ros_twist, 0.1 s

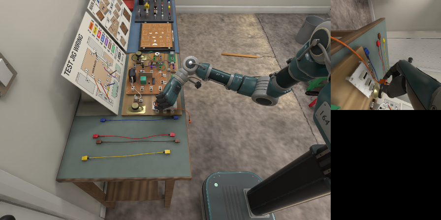R 492 -316 841, 76 0 -65, 5 100 6, 4, tips 16 34 124, 16 59 125, 7 45 62, -10 43 56, -22 42 51. Base. Camera 478 207 1550, -3 -57 -82, -100 3 1

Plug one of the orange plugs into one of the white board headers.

twist: {linear: {x: 0.022, y: -0.002, z: 0.000}, angular: {x: -0.11, y: -0.01, z: 0.09}}
gripper: {position: 0.000}
thumb: {thumb_x: 0.000, thumb_y: 0.000, thumb_z: 0.000}
index: {index_x: 0.000, index_y: 0.000, index_z: 0.000}
middle: {middle_x: 0.000, middle_y: 0.000, middle_z: 0.000}
ring: {ring_x: 0.000, ring_y: 0.000, ring_z: 0.000}
little: {little_x: 0.000, little_y: 0.000, little_z: 0.000}
cmd_vel: {linear: {x: 0.000, y: 0.000}, angular: {z: 0.00}}
